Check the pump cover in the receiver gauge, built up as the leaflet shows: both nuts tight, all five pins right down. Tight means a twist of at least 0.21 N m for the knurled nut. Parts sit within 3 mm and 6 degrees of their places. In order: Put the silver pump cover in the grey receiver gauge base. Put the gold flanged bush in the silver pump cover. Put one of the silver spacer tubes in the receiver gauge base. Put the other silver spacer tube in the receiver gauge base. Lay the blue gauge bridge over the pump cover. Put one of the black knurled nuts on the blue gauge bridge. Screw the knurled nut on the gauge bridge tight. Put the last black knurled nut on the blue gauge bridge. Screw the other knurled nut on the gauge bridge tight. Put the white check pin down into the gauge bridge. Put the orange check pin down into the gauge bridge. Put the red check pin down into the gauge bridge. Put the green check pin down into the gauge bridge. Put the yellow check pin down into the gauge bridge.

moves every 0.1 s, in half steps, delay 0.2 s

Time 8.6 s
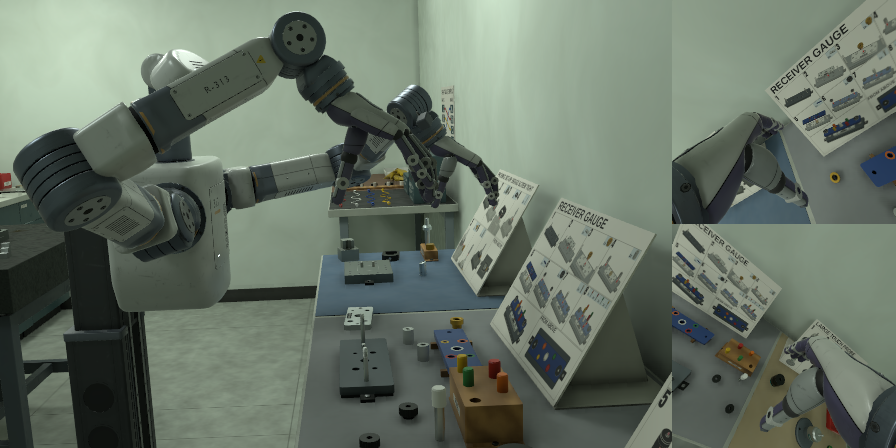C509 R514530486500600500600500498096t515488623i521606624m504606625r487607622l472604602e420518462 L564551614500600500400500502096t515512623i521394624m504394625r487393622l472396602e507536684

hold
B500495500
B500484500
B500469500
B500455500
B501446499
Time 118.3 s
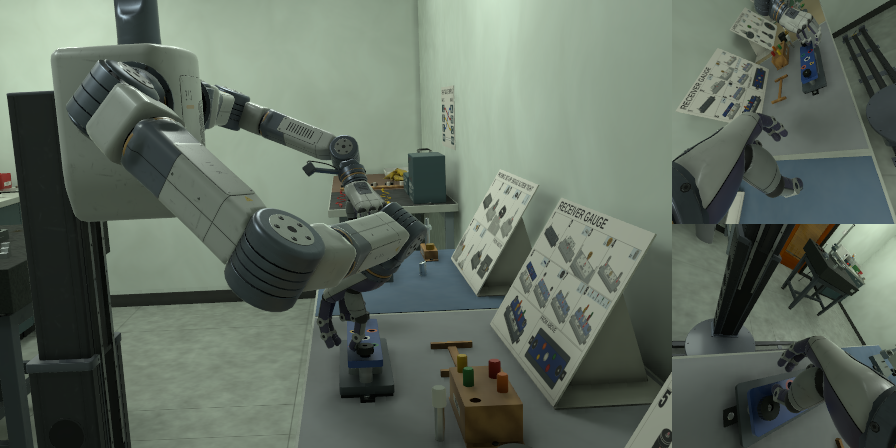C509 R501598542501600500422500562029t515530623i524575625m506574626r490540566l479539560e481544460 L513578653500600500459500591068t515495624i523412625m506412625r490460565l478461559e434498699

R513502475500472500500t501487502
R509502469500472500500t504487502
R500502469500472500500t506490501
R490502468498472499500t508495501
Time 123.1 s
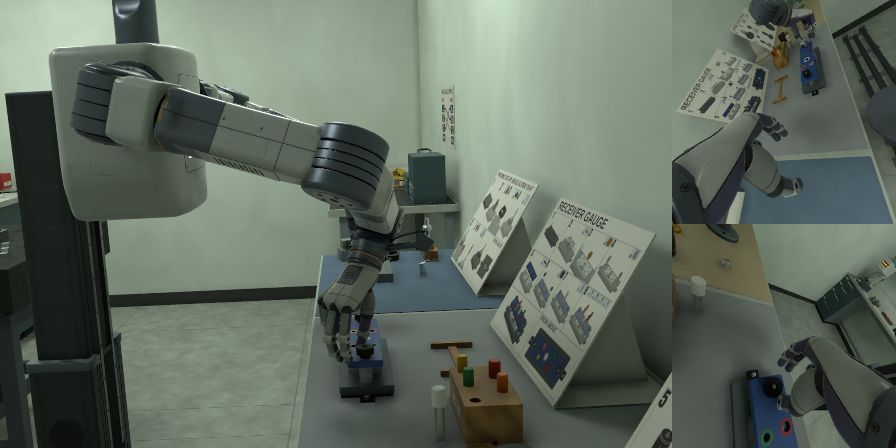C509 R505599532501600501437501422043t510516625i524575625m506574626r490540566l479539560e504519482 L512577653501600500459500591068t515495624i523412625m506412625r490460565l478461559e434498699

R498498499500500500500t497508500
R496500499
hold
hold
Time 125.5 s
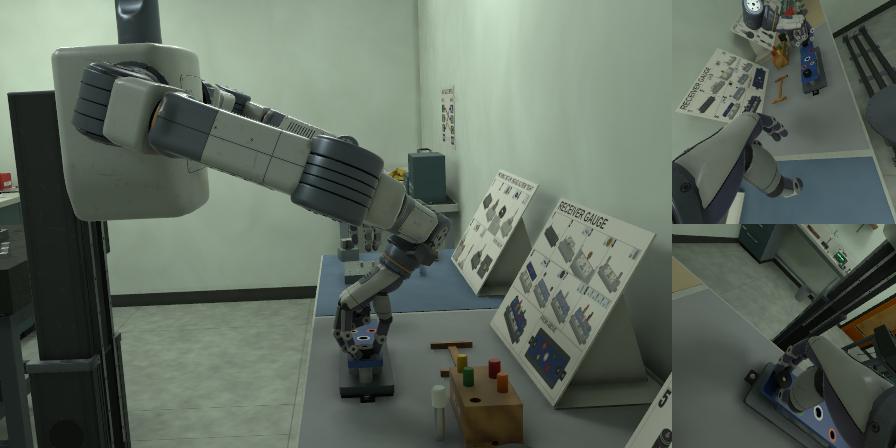C509 R508599533500600499400500499019t507530623i525561624m507566625r490540559l479540553e500523473 L513578652500600500459500591068t515495624i523412625m506412625r490460565l478461559e434498699

R501498504501604498500
R500500500501602498500t520526490m499486494r499501499l500501499e444498420
R497500495500604500500t521524491m499489495
R494500490500604500500t521521493i497488496m500494498r500501499
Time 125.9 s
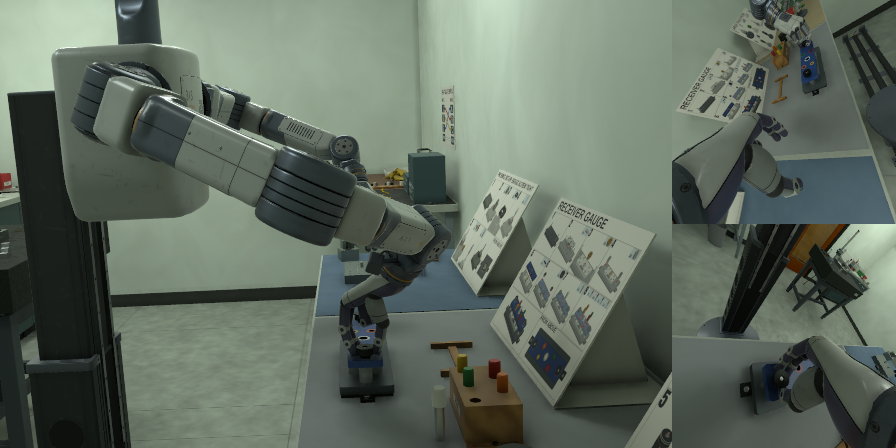C509 R508599535500600500427500568015t505533623i525563625m506561624r490541557l479541552e490525457 L513578653500600500459500591068t515495624i523412625m506412625r490460565l478461559e434498699

R489500488500598500500t518518494i497487495m500501501r500502499
R484500491500588500500t509514496i498490497m500500501e441510452
R480500496499578502500t508509497i498491497m500501500e435538465
R482498497500550500500t510504499i498492498m500501500e452534480
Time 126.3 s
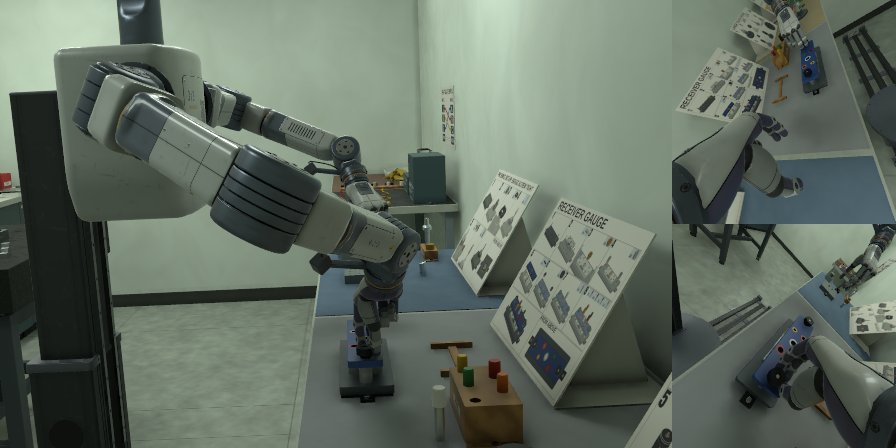C509 R510599534501600500492500600007t507539621i524565625m506556622r490543556l478541551e479524443 L513578653500600500459500591068t515495624i523412625m506412625r490460565l478461559e434498699

Rt512501500i498494498m500501500
Rt513503500i499492498m500498500
Rt513504501i499491498
Rt512506500i499490498m500497500
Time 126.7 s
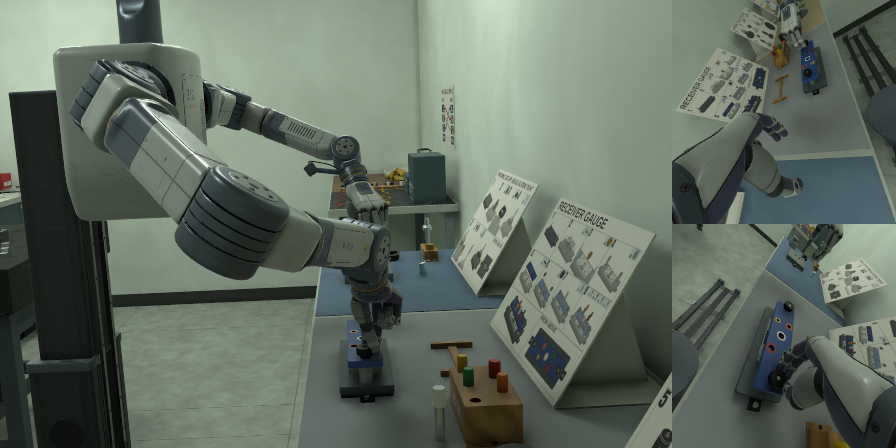C509 R509599534500600501522499598006t503540620i523564625m506558623r490543556l478541551e471529439 L513578653500600500459500591068t515495624i523412625m506412625r490460565l478461559e434498699

R484492498t512502501i499493498m501500500r500499502l500499501
R484486498t511494502i499499499m500505501r500499504l501498506
R486480498t510489503i499502499m500508501r500497507l501498505
R485480500t511490503m500507501r500498507l500499503
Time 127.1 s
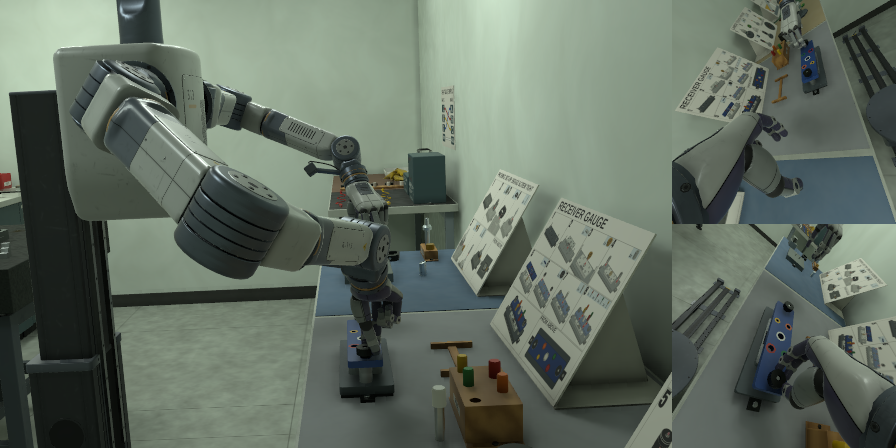C509 R509598534500600501522499598008t503539621i524565626m506559624r490542557l478541552e471529438 L513578653500600500459500591068t515495624i523412625m506412625r490460565l478461559e434498699

R490490499t511494502l500500502
Rt505497500
R504502499t501500500r500500502l501500502
Rt498501500
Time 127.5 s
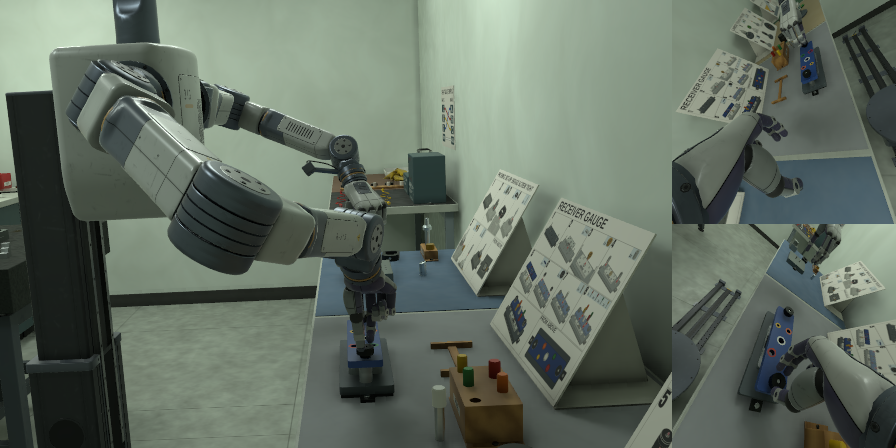C509 R507595534500600501522499598025t516526625i523566625m506566625r490540565l478539557e470528437 L512577653501600500459500591068t515495624i523412625m506412625r490460565l478461559e434498699

R501496498t498496500i500505500m500505500l500500502
R503478490
R511462476l500500501
R527472447
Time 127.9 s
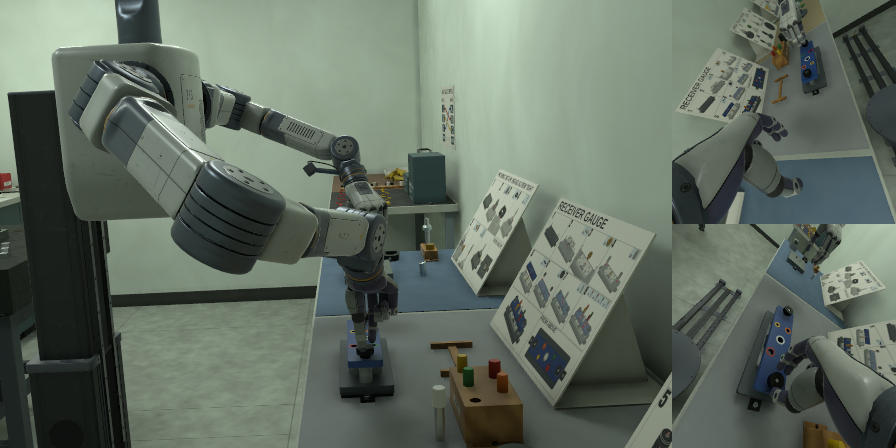C509 R508594533500600500521500598030t515525625i523569625m506569625r490540566l479539559e470527437 L513578653500600500459500591068t515495624i523412625m506412625r490460565l478461559e434498699

R541490420
R550498406
R550498406500498500500
R549500408
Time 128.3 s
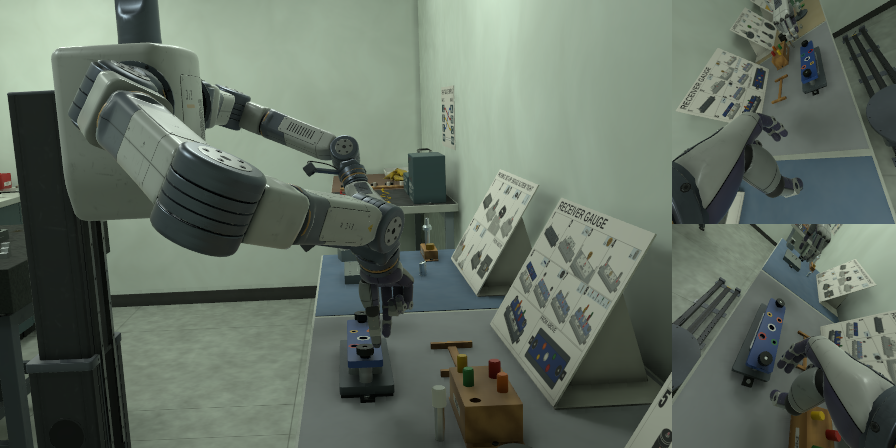C509 R514589521500600500521500598034t515522624i523571625m506571625r490540566l479539559e466522433 L513578653500600500459500591068t515495624i523412625m506412625r490460565l478461559e434498699

R547500407
R550502406500498500500
R545504413
R533516435
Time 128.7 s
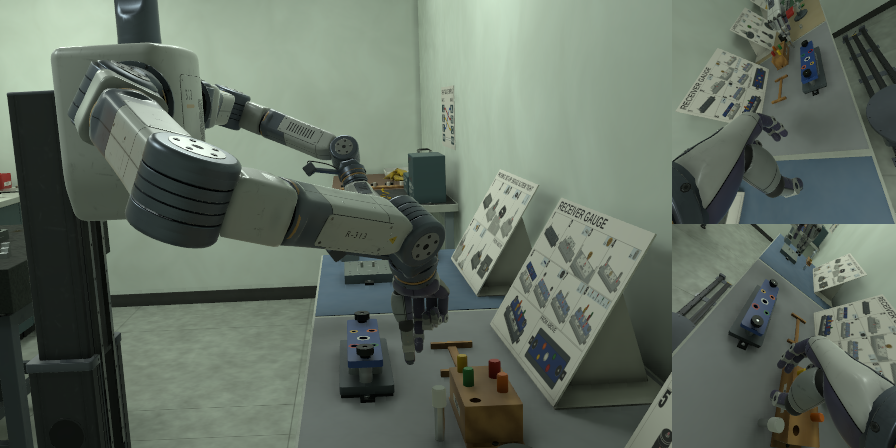C509 R525589500500600500520500598034t515522624i523571625m506571625r490540566l479539559e461519428 L513578653500600500459500591068t515495624i523412625m506412625r490460565l478461559e434498699

R520524460e507502504
R509520482
R504510495
R499506502
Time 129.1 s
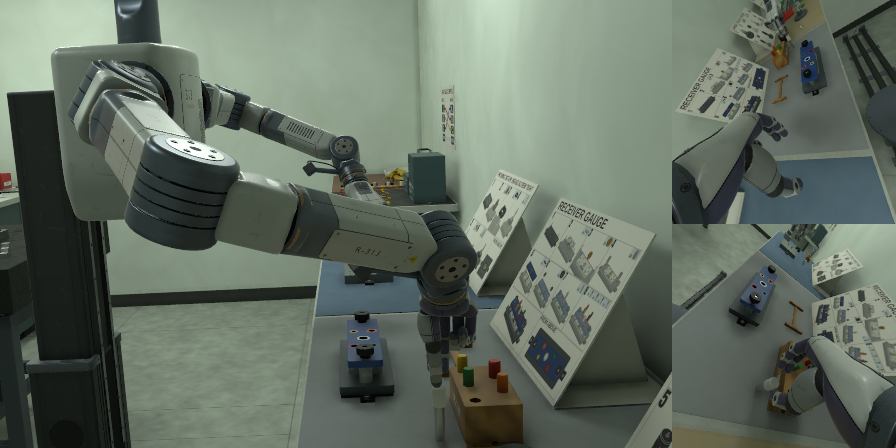C509 R531593488500600501520499598034t515522624i523571625m506571625r490540566l479539559e461519428 L513577653500600500459500591068t515495624i523412625m506412625r490460565l478461559e434498699

hold
hold
hold
hold
hold
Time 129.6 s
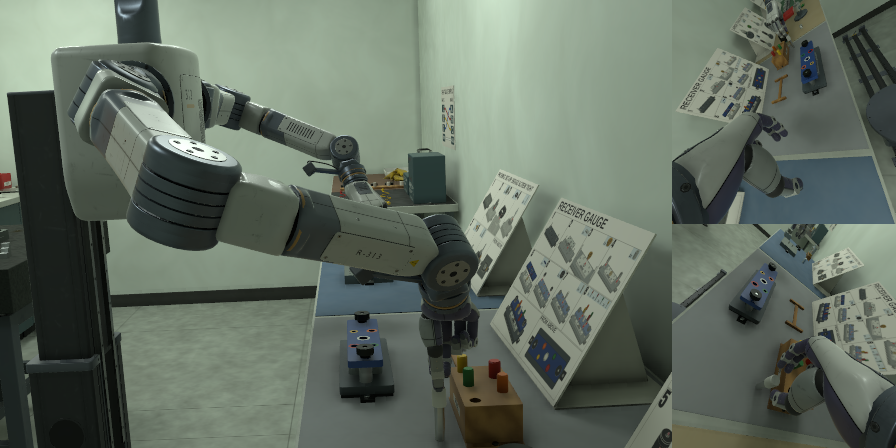C509 R532594488500600500520500598034t515522624i523571625m506571625r490540566l479539559e461519429 L513578653500600500459500591068t515495624i523412625m506412625r490460565l478461559e434498699

R498498499
hold
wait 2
R499514502t500506500i500496500m500495500
R499530502499500502500
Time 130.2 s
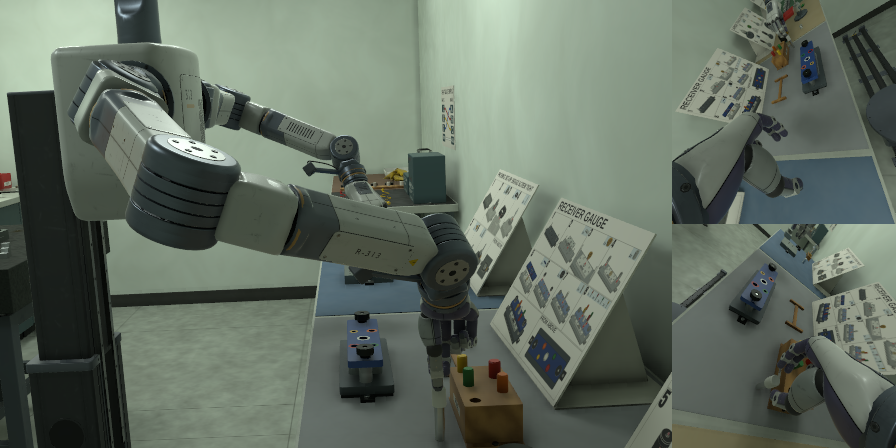C509 R531593488500600500520500598034t515522624i523571625m506571625r490540566l479539559e461519429 L513578653500600500459500591068t515495624i523412625m506412625r490460565l478461559e434498699

R498532501t500506500m500495500
R500524500t500505500i500496500m500495500
R500514500t500504500m500495500
R500506500t500504500i500496500m500495500
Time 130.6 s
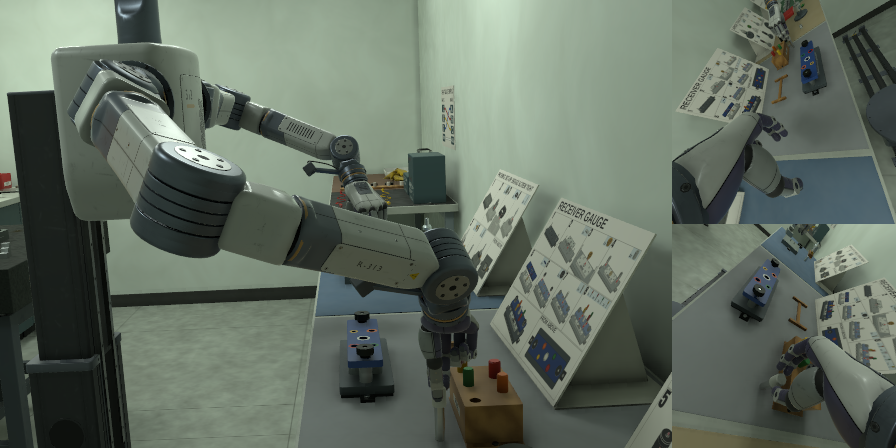C509 R531598488499600500520500598023t515529624i523567625m506566625r490540566l479539559e462521430 L513578653500600500459500591068t515495624i523412625m506412625r490460565l478461559e434498699

Rt500504500i500496500m500495500
Rt500499500m500500499
Ri500496500m500500499
Ri500496500
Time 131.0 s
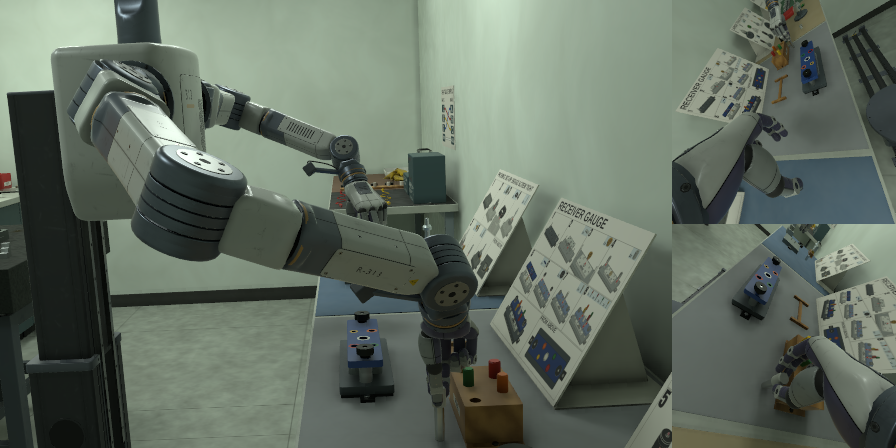C509 R531600488500600500520500598015t515532625i523562625m506562626r490540566l479539559e462522430 L513578653500600500459500591068t515495624i523412625m506412625r490460565l478461559e434498699

Ri500496500
Rt501506499i500500499m500499500r500500499
R500498500t501511497i500499499m500497499r500500497l500500498
R500494500l501500497
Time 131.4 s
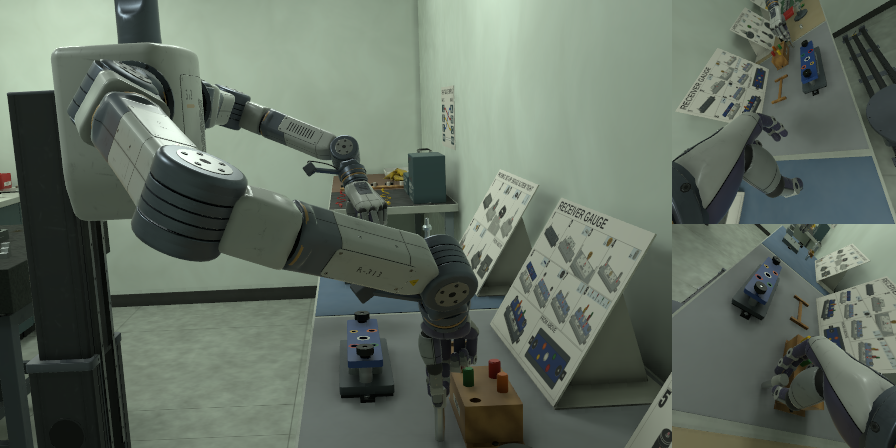C509 R531600488500600500520500598016t515530625i524559625m506562625r490540566l479539559e462522430 L513578653500600500459500591068t515495624i523412625m506412625r490460565l478461559e434498699

R500486500i499496499m500495498r500500497
R500468500t500509497i499494498r500500497l501501497
R499446502t500510497m499494497r500500497
R497422512t501511497i499494498m499493497r500500497l500500498
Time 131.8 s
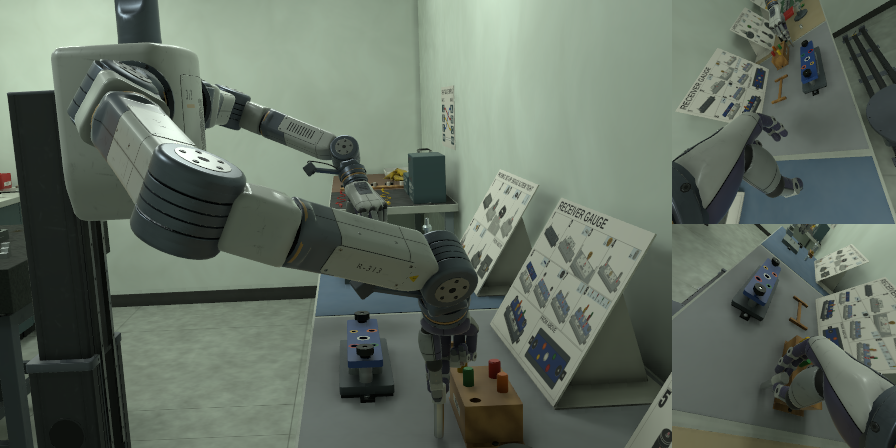C509 R531598488500600500520500598013t515533624i524560625m507562625r490540563l479539557e462522430 L513578653500600500459500591068t515495624i523412625m506412625r490460565l478461559e434498699

R492410529t502513496r500500497l500500498
R480422555t502515496i498493498m500492497l500500498e504468493
R473442580t502515495r500501498l500501498
R469466595
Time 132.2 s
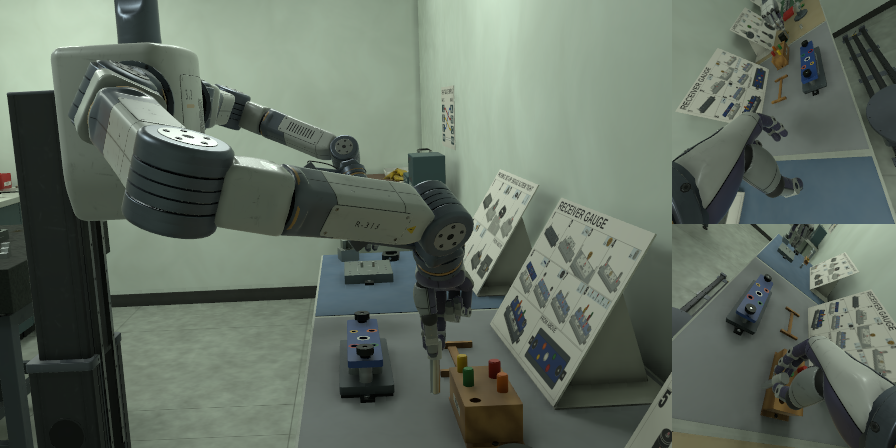C509 R530581492500600500520500598012t515533624i524559625m506561625r490540559l479540553e460516427 L513578653500600500459500591068t515495624i523412625m506412625r490460565l478461559e434498699

R469482601i499492497r500501499l500501499
R467492603
R466496605r499501499l500501499
R464500604
